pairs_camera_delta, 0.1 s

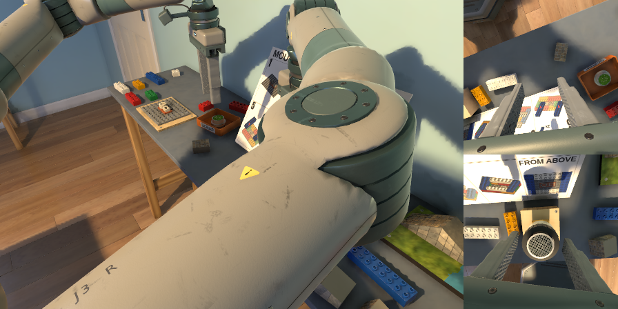R 141 5 655, 6 81 59, 37 53 -76, 74. L -52 -156 828, 6 81 58, -38 -52 77, 56. Camera 559, -6 -81 -58

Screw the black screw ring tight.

R: position x=+0 y=+0 z=+0 rotation rx=-1.5 ry=-17.0 rz=-12.3 | L: position x=+0 y=+0 z=+0
